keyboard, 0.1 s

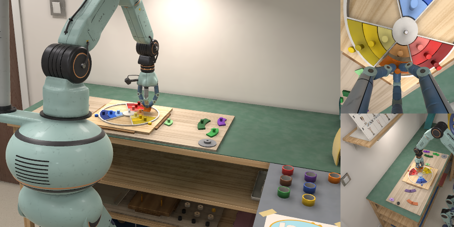R -85 669 1825, 0 100 0, 10 0 100, 7, tips 0 -11 145, 11 6 145, -10 5 145. Base. Camera 734, 1 36 93, 100 -2 0

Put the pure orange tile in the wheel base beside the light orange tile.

> f4 x7
